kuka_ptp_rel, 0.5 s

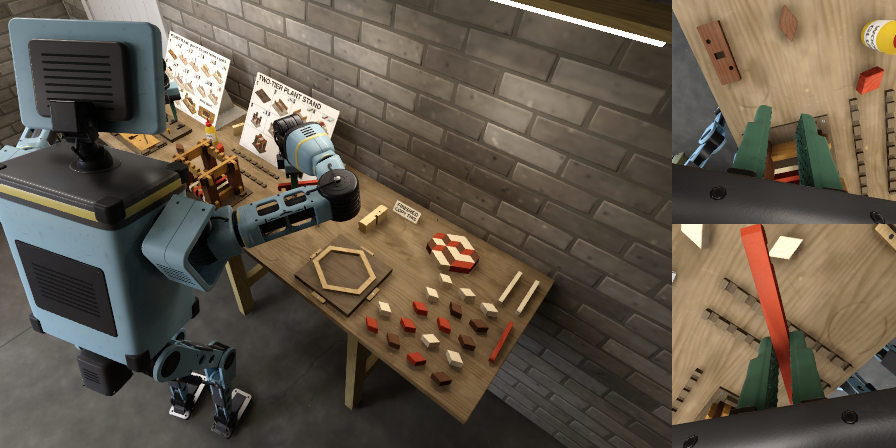R joints 120 57 -100 110 -84 88 -66, 453 -289 176, 0 0 -100, -88 -48 0, 11. L joints 114 34 -91 67 -86 95 -106, 601 269 203, -1 0 -100, 65 -76 0, 22. Torso joints 471. Base. Camera -433 -754 1076, 63 23 -74, 34 -94 0

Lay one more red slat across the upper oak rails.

R: PTP_REL {A1 -0.63, A2 -17.31, A3 2.84, A4 -3.18, A5 2.59, A6 -0.26, A7 -0.65}
R: GRIP(0.4)
L: PTP_REL {A1 -0.14, A2 -0.01, A3 -0.04, A4 -0.05, A5 -0.01, A6 -0.08, A7 -0.04}
